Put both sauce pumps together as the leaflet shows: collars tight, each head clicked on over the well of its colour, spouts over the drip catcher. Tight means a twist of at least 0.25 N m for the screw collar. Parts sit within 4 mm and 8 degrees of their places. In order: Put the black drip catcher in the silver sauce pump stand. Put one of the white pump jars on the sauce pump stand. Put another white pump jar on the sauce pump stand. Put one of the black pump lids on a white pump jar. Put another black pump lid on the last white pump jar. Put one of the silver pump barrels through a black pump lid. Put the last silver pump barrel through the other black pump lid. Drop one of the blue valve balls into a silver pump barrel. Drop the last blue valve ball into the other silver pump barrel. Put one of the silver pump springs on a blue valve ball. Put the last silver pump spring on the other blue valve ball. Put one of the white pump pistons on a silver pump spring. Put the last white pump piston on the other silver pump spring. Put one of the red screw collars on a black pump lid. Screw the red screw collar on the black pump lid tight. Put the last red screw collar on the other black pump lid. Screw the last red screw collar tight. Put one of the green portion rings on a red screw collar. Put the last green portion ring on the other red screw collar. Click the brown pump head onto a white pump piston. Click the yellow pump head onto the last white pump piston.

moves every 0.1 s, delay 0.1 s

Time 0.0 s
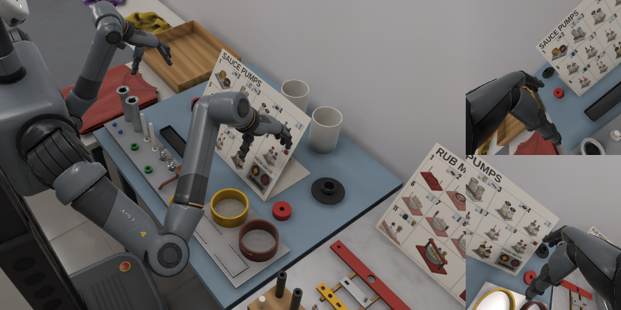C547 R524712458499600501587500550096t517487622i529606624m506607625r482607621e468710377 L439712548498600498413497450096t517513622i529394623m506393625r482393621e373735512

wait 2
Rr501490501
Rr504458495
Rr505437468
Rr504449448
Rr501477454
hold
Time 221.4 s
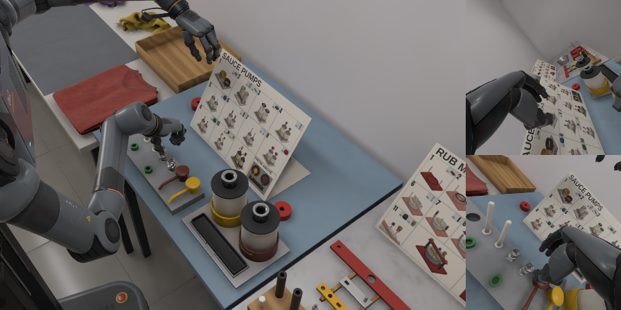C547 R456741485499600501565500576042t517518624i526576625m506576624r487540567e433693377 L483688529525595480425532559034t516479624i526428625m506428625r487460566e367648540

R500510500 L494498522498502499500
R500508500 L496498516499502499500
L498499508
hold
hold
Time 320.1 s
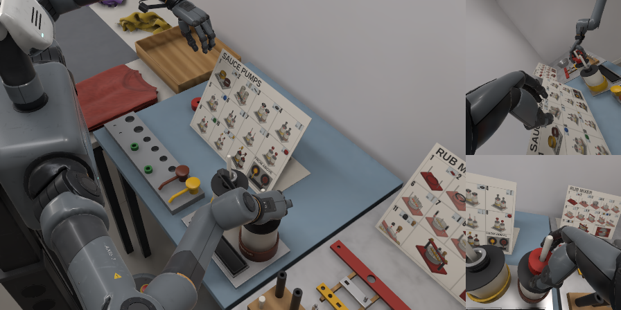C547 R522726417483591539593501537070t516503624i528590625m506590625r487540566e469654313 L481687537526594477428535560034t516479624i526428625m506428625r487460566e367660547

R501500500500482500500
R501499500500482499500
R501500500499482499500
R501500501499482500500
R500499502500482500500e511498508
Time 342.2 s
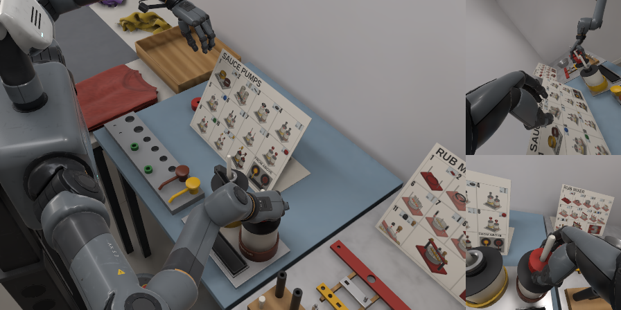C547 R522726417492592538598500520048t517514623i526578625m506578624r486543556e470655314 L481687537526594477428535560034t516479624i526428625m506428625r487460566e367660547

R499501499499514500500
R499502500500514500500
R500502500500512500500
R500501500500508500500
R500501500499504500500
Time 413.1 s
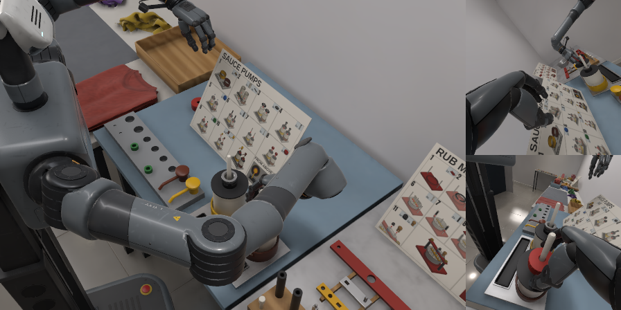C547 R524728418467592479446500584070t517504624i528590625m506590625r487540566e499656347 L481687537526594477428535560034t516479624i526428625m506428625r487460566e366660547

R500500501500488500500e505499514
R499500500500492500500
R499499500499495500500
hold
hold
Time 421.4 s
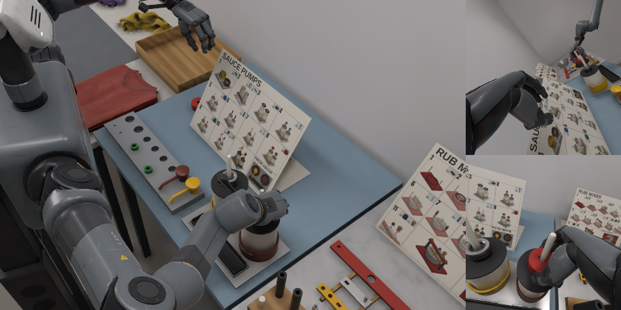C547 R522728417486592536593500537048t517513623i526578624m506577624r486543556e472648316 L481687537526594477428535560034t516479624i526428625m506428625r487460566e366660547

R500502499500512500500
R500501500500512500500
R500502500500512500500
R500502500500512500500
R500502500499512500500
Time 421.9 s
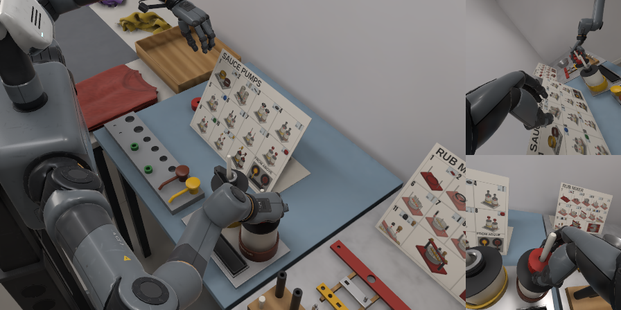C547 R522728418494592539599500516048t517513623i526578624m506577624r486543556e473649317 L481687537526594477428535560034t516479624i526428625m506428625r487460566e367660547

R500502500499512500500
R500502500500512500500
R500502499500511500500
R500502499500509500500
R500502500500507500500
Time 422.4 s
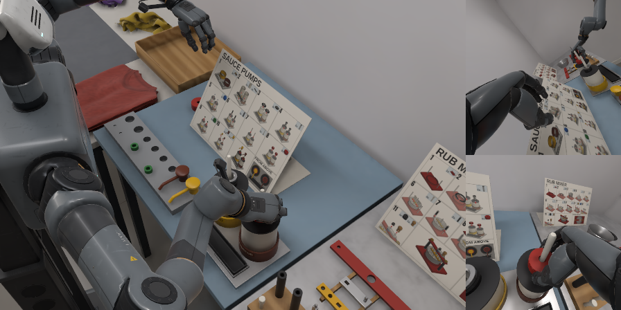C547 R522728418502592539600500496048t517513623i526578624m506577624r486543556e476651318 L481687537526594477428535560034t516479624i526428625m506428625r487460566e367660547

hold
R500502500499502500500
hold
hold
Rt502513499i500494500m500494499
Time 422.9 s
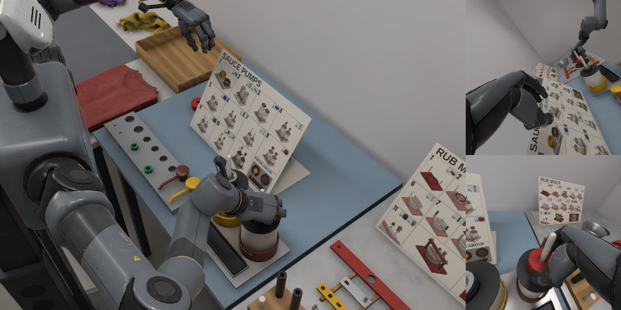C547 R522728418504592539600499491049t517512623i526579625m506578625r486543556e477652319 L481687537526594477428535560034t516479624i526428625m506428625r487460566e366660547

Rt501504500i500498500m500498500
Rt500499500i500501500m500501500
Rt500499500i500501500m500501500
Rt500498500i500502500m500502500
Rt500498500i500502500m500502500
Rt500495500i501505500m500507500r500499502
Rt500492500i501509500m500510500r500499505
Rt500494500r500499505
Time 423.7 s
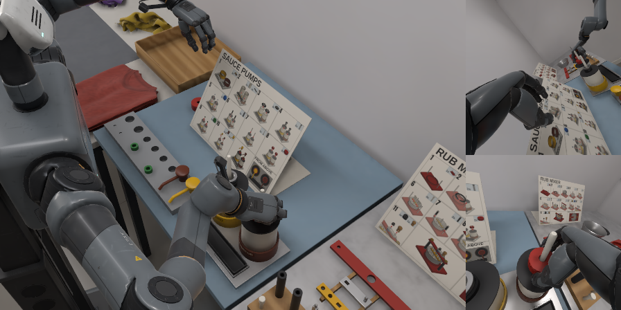C547 R522728418504592538600500491058t517508623i527583625m506583625r487542557e477652319 L481687537526594477428535560034t516479624i526428625m506428625r487460566e366660547

Rr500499505
Rr500499505
Rr500499505
hold
hold
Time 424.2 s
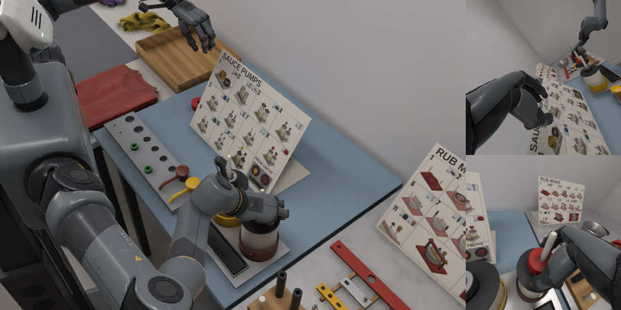C547 R522728418504592538600500491069t516503623i527589625m506590624r487541565e477652319 L481687537526594477428535560034t516479624i526428625m506428625r487460566e366660547

R500499499500496500500
R501499499500492500500
R501500500500487500500
R501500500500484500500
R501500500500482501500
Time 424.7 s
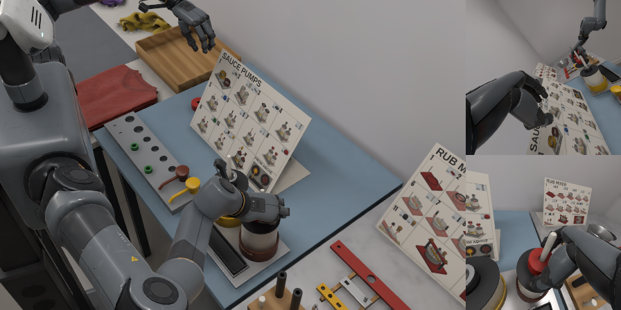C547 R522728418498592538600500505070t516503623i527589625m506590624r487541566e474650317 L481687537526594477428535560034t516479624i526428625m506428625r487460566e366660547

R501500500500482501500
R501499500500482500500
R501499499500482500500
R501499500500482500500
R502500500501482500500
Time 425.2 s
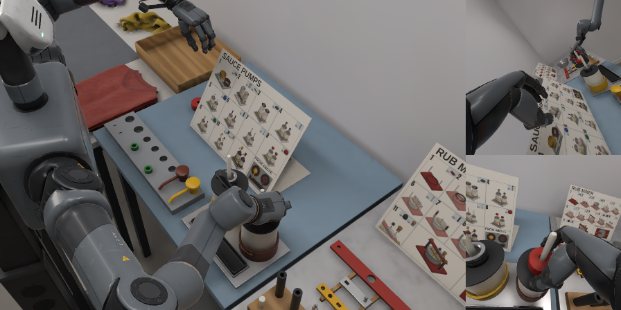C547 R522728417485592535593500538070t516503623i527589625m506590624r487541566e472647317 L481687537526594477428535560034t516479624i526428625m506428625r487460566e367660547

R502500500500482500500
R501500500500482500500e506488508
R501499501500482500500
R502499501500482500500
R501500500499482500500
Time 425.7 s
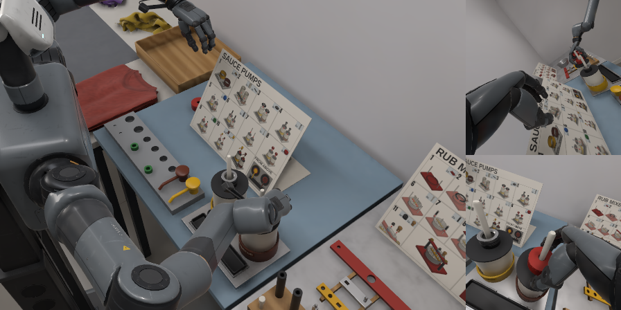C547 R523728417474592529575500566070t516503623i527589625m506590624r487541566e476642321 L481687537526594477428535560034t516479624i526428625m506428625r487460566e367661547

R500500500499481500500
R500499501500481500500
R499499502500481501500
R500499501500482501500
R500499501500482500500
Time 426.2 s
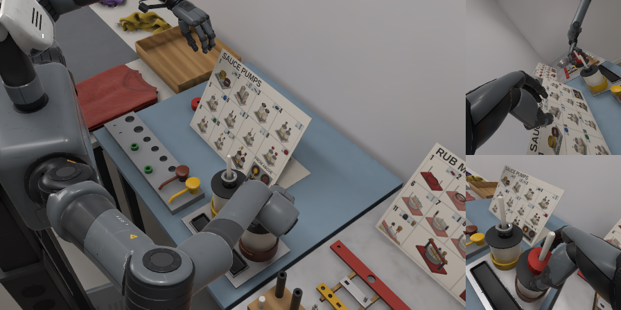C547 R523728417466592519548500588070t516503623i527589625m506590624r487541566e481643325 L481687537526594477428535560034t516479624i526428625m506428625r487460566e367661547

R500500501500481500500
R500500501500481500500
R500500501500482500500
R500499501500482500500e513504513
R500499501500482500500
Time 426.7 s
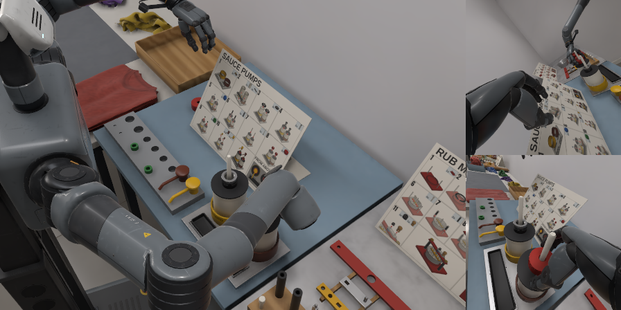C547 R523728417462592507516500599070t516503623i527589625m506590624r487541566e488647331 L481687537526594477428535560034t516479624i526428625m506428625r487460566e367660547

R500499502500482500500
R499501501499482501500
R500500501499482500500
R500500501500482500500
R500500501500482500500
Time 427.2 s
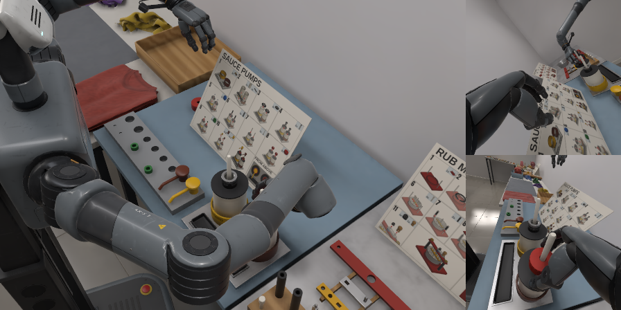C547 R523727417461592494486500599070t516503623i527589625m506590624r487541566e493650337 L481687537526594477428535560034t516479624i526428625m506428625r487460566e366660547

R500500501500482500500e511504519
R500499502500482500500
R500499502500482500500
R500499502500483500500
R499500501499485500500
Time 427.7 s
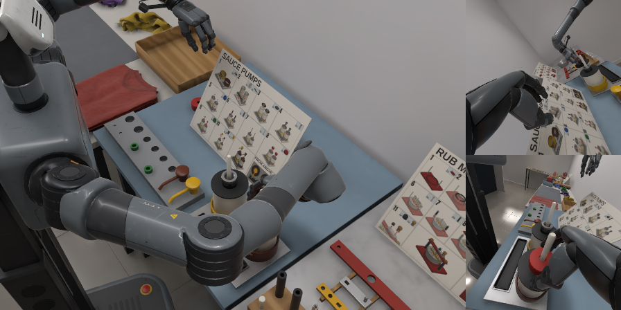C547 R524727418466592481451499587070t516503623i527589625m506590624r487541566e499653348 L481687537526594477428535560034t516479624i526428625m506428625r487460566e367660547

R499500500499488500500
R499499500500491500500
R500499500500495500500
R500500500
R500500500500499500500
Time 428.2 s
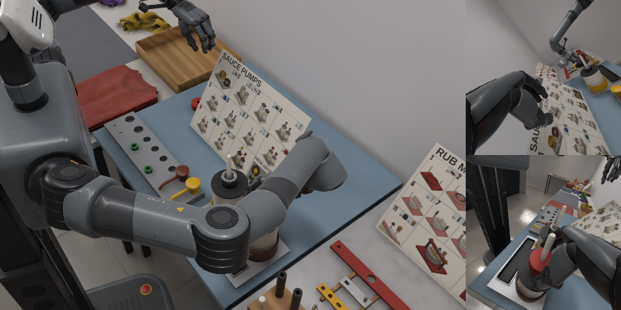C547 R524727418470592475437500577070t516503623i527589625m506590624r487541566e500655352 L481687537526594477428535560034t516479624i526428625m506428625r487460566e367661547

hold
hold
Rt500506500i500495500m500495500
hold
Rt500506500i500495500m500495500
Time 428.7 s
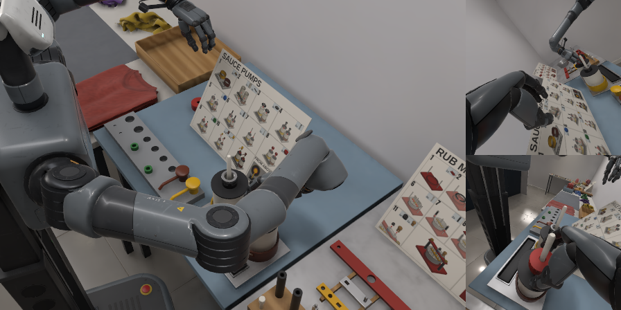C547 R524727418470592475436500577062t517507623i527586625m506586625r487541566e500655352 L481687537526594477428535560034t516479624i526428625m506428625r487460566e367661547

Rt500506500i500495500m500495500
Ri500495500m500495500
Rt500505500i500495500m500495500
Rt500504500i500495500m500495500
Rt500500501i500499500m500499500
Rt501514499i500494500m500494499r500500499
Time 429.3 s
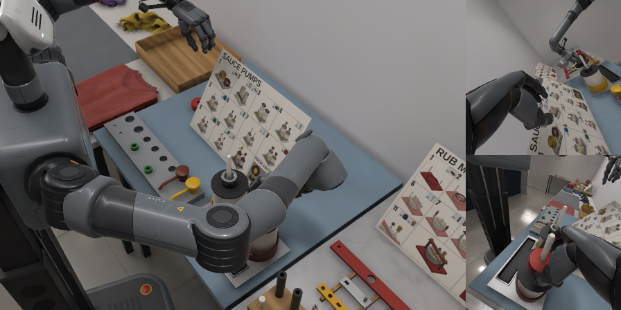C547 R524727418470592475436500577051t516512624i527580625m506580625r487541566e500655352 L481687537526594477428535560034t516479624i526428625m506428625r487460566e367661547

Rt502529494i499487498m500487496r500500497
Rt504539488i499481496m500481494
Rt504537489r500500497
Rt504539488i498479496m500479494r500500497
hold
Rr500500497
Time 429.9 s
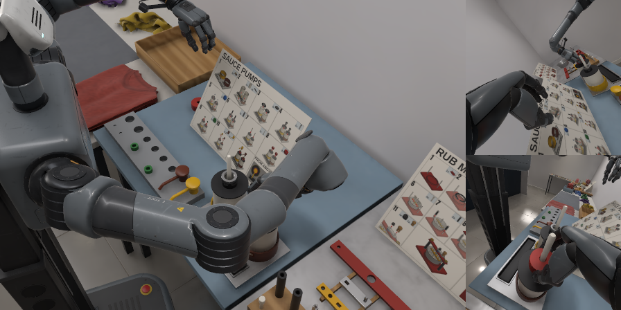C547 R524727418470592475436500577046t517516624i526579625m506579624r487541562e500655352 L481687537526594477428535560034t516479624i526428625m506428625r487460566e367661547

hold
Rr500501497
R500501500
R500502500
R500503500r500501498
R500505500
hold
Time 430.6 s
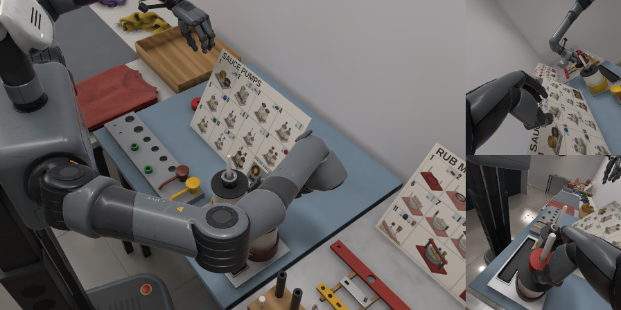C547 R524727418470592475436500577046t517516624i526579625m506579624r486542556e501655352 L481687537526594477428535560034t516479624i526428625m506428625r487460566e367660547

R500506500
R500507500
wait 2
R500507499500502500500
R500507499500503500500
R500508499499504500500
R500508499499506501500e499500497
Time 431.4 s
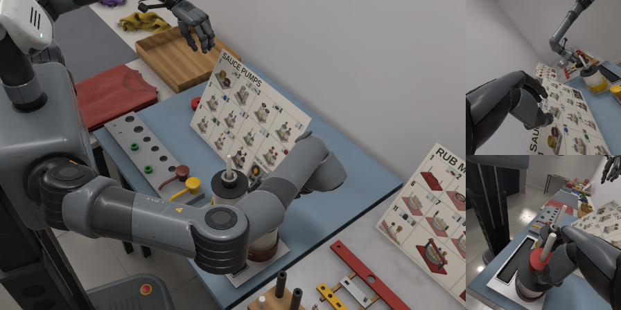C547 R524727418470592476437500578046t517516624i526579625m506579624r486542556e500655352 L481687537526594477428535560034t516479624i526428625m506428625r487460566e367661547

R500509499500507501500
R500509499500507500500
R501509499500506500500
R501509499500504501500
hold
